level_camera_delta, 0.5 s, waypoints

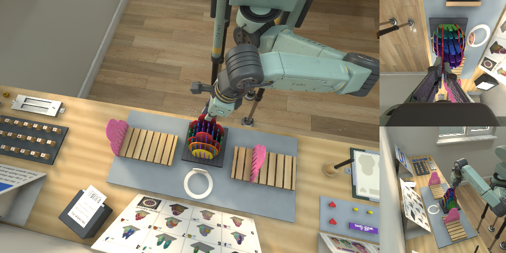R 24 608 286, -25 97 5, -21 -1 -98, 3. Camera 1650, -5 92 38, 100 6 0

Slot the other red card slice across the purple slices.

R499506499500500500497
